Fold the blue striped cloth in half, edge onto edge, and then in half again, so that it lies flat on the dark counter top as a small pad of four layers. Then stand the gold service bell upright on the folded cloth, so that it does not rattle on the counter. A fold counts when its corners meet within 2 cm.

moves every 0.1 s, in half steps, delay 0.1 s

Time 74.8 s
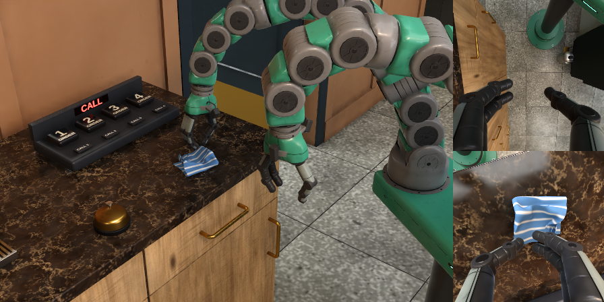C531 R478711608490599493419487442013t500484645i512514646m488514646e541612612 L529673497509599510574500432050t500535646i512467646m488467647e584597491

R503520504
R498518498
R495518495
R495518495
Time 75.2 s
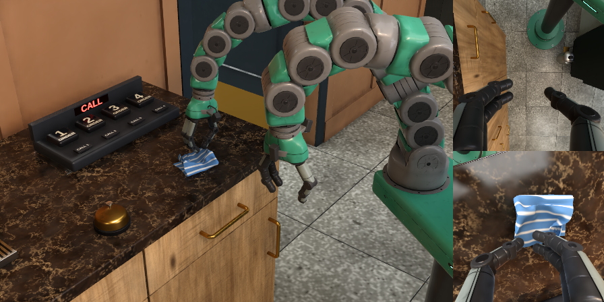C531 R478715609490599493419487442013t500484645i512514646m488514646e540614613 L529673497509599510574500432050t500535646i512467646m488467647e584597491

R495516495
R495514497
R495512497
R498510498
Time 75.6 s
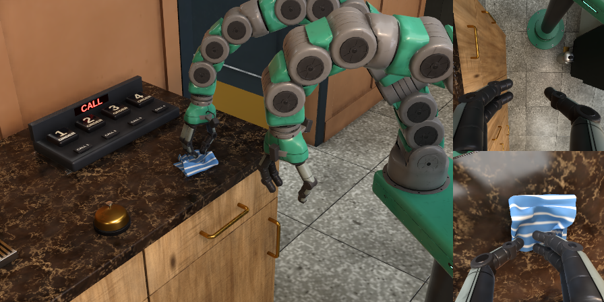C531 R477718608490599493419487442013t500484645i512514646m488514646e538616612 L529673497509599510574500432050t500535646i512467646m488467647e584597491

hold
hold
R498506498t500499501
hold
Rt500495501i500504500m500504500
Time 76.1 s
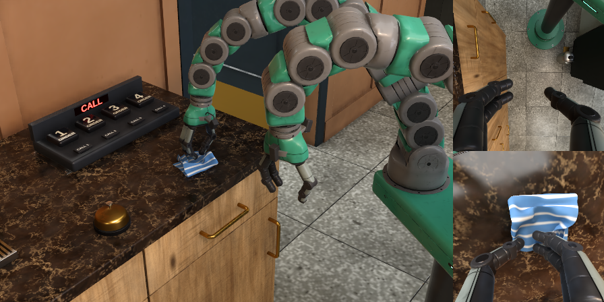C531 R477719608490599493419488442012t500485645i512514646m488514646e538617612 L529673497509599510574500432050t500535646i512467646m488467647e584597491

R497506496502500498500t500488501i500510500m500510500
R495506495503500495500t500480501i500514500m500515500
R493506495503498495500t500472501i500517500m500517500
R495506497501498496500t500467499i500518500m500518500
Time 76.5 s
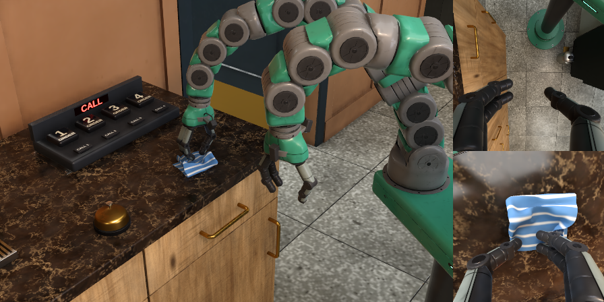C531 R476719607491599494419490442027t500478644i512522646m488522646e536617610 L529673497509599510574500432050t500535646i512467646m488467647e584597491

R495508497501500496500t500469498i500515500m500515500
R495508497t500476498i500510500
R495506495
R495506495500500500500t500494500
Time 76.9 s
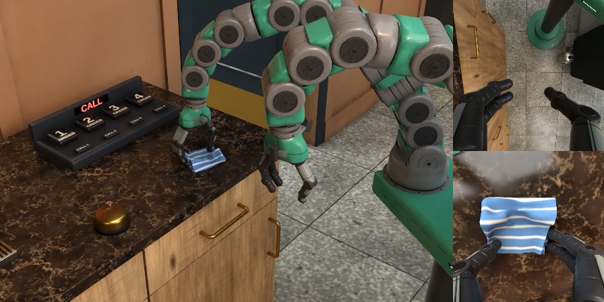C531 R475719607495600496419493442079t500445643i512541647m488541646e534618608 L529673497509599510574500432050t500535646i512467646m488467647e584597491

R495504497t500501501
R497504496500500500500t500505502
R495504495500500500500t500509502
R495504495500500500500t500512502
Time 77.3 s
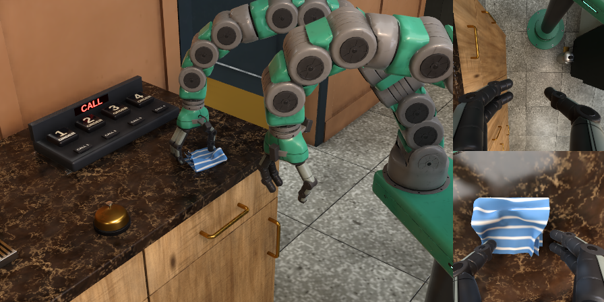C531 R474719606496600497419494442086t500439643i512543647m488542646e532619607 L529673497509599510574500432050t500535646i512467646m488467647e584597491

R493504495500500500500t500514502
R493504495t500514502
R493504495t500513501
R493506495500500500500t500511500
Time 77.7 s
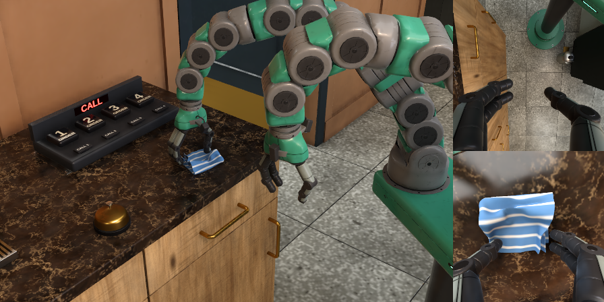C531 R473719605497600498419496442075t500450645i512543647m488542646e531620606 L529673497509599510574500432050t500535646i512467646m488467647e584597491

R493506495
R495506495t500505500
R495506495
R495506495500500500500t500502500
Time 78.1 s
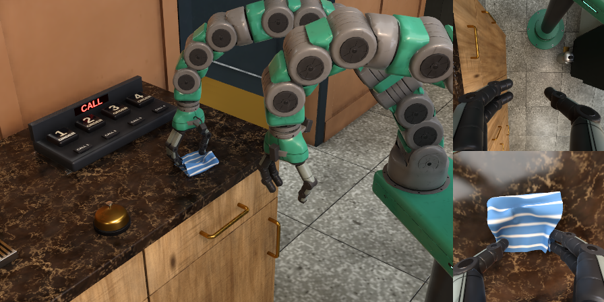C531 R471719604497600498419497442066t500459645i512543647m488542646e529621605 L529673497509599510574500432050t500535646i512467646m488467647e584597491

Rt500501500
Rt500500501
Rt500499500
Rt500499500
R500502500t500504500i500497500m500497500
R498486498t500509500i500492500m500491500
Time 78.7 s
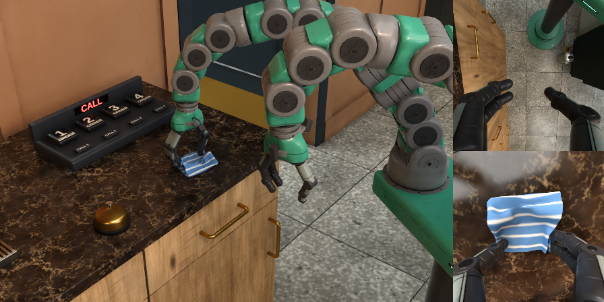C531 R471719603498600499419497441067t500459645i512543647m488542646e529621604 L529673497509599510574500432050t500535646i512467646m488467647e584597491

R495468497t500512500i500488500m500488500
R495456497t500512500i500488500m500488500
R497456496500496500500t500511500i500488500m500488500
R497474496498476500500t500505500i500489500m500489500
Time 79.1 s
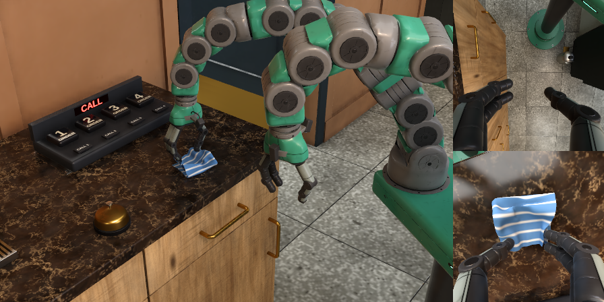C531 R470713603497600498419497442045t500470646i512532647m488532647e530619604 L529673497509599510574500432050t500535646i512467646m488467647e584597491

R499492494498452498500t500504500i500495500m500495500
R499500494498442498500t500501500i500499500m500499500
R499500492496440501500t500510497i500494498m500495498
R497500494496440501500t500501500i500498500m500498500
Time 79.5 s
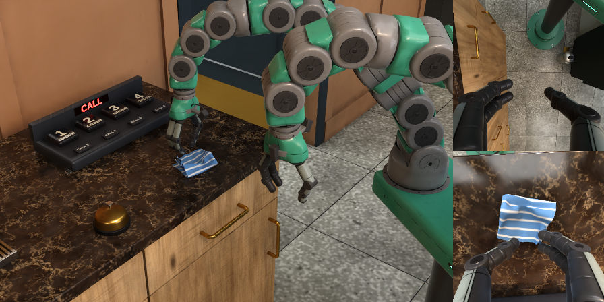C531 R470710602499600497439496421030t500477646i512524647m488523647e530618604 L529673497509599510574500432050t500535646i512467646m488467647e584597491

R497498492496440501500t500505499i500496499m500496499
R497498492496440501500t500497501i500500501m500501501
R497498494496440501500t500497501m500501501
R499498494498440500500
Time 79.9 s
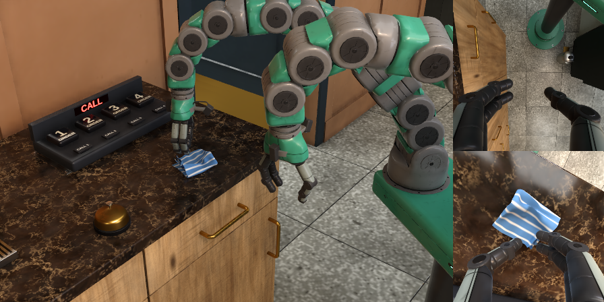C531 R469709600501600493480493402022t500481645i512520646m488520646e528619605 L529673497509599510574500432050t500535646i512467646m488467647e584597491

R501498492498440500500
R499500492496440501500
R497500492496442501500
R497498492498442502500
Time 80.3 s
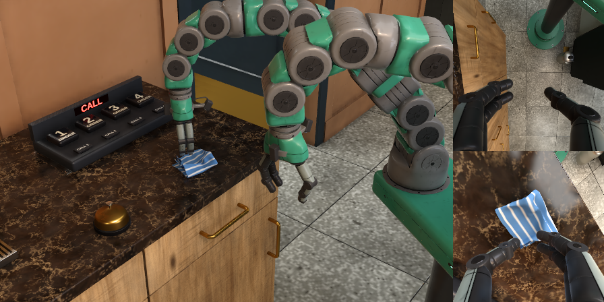C531 R469709599504600492524491403026t500478646i512521647m488521647e526620605 L529673497509599510574500432050t500535646i512467646m488467647e584597491

R497498492498444502500
R499500496498464500500
hold
hold
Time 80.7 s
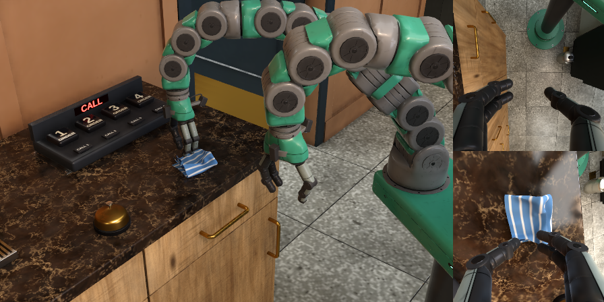C531 R468709597505600492558490419026t500478646i512521647m488521647e525621604 L529673497509599510574500432050t500535646i512467646m488467647e584597491

hold
R499518496t500497500i500503500m500502500
R501534492502500502500t500492500i500508500m500508500
R500540490t500487500i500514500m500513500
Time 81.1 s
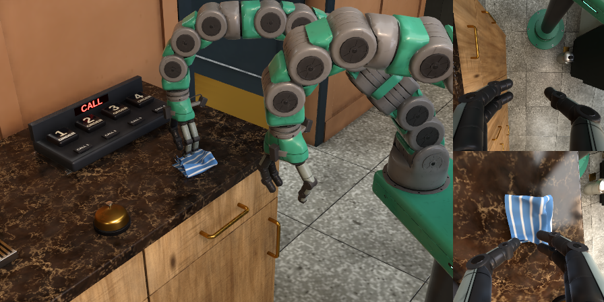C531 R468710597506600492558490419027t500477646i512521647m488522647e525622604 L529673497509599510574500432050t500535646i512467646m488467647e584597491

R499534492502500502500t500484500i500517500m500517500
R499530492502500502500t500482500i500518500m500518500
R503524493t500486500i500514500m500514500
R503514493
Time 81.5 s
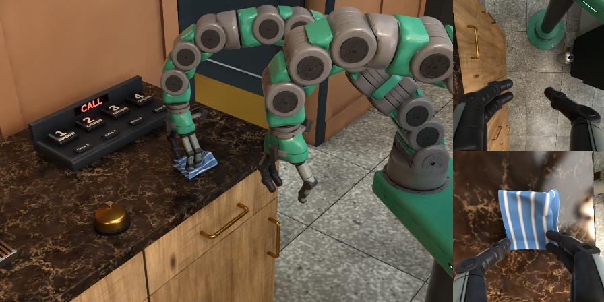C531 R468718595505600494558492419062t500460646i512539647m488539647e524625602 L529673497509599510574500432050t500535646i512467646m488467647e584597491

R503506493502500502500
R503506495t500497500
R503504495
R503504495
